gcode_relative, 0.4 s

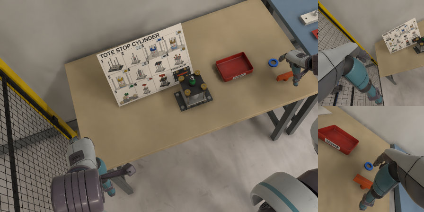R 555 -370 73, 5 -1 -100, 97 -22 5, 85, tips 21 -13 152, 22 130 152, 8 54 93. L 434 551 596, 0 0 -100, -100 0 0, 119, tips 21 14 152, 30 -130 154, 6 -130 154. Base. Camera 121 445 1350, 44 -14 -89, -52 -85 -12

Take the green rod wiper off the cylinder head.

T1 G91 G1 X19.0 Y44.7 Z53.9 A0.0 B0.0 C0.0 S67.4
T1 M100 (thumb) -0.4 11.1 1.5
T1 M100 (index) -0.5 -18.5 1.8
